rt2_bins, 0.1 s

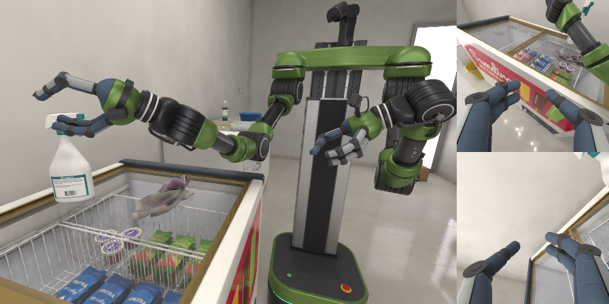R 833 -605 1135, 41 -90 -12, -50 -12 -86, 40, tips 0 -29 146, 12 28 146, -12 28 147. L 597 -109 1036, 45 -72 -53, -85 -53 0, 40, tips 0 29 145, 12 -28 147, -12 -28 147. Camera 1123 -187 1163, -93 -27 -25, -29 96 1

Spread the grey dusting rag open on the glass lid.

0 128 128 134 128 128 128 174 128 128 128 128 128 128 128 128 128 128 128 134 128 128 128 173 128 128 128 128 128 128 128 128 128
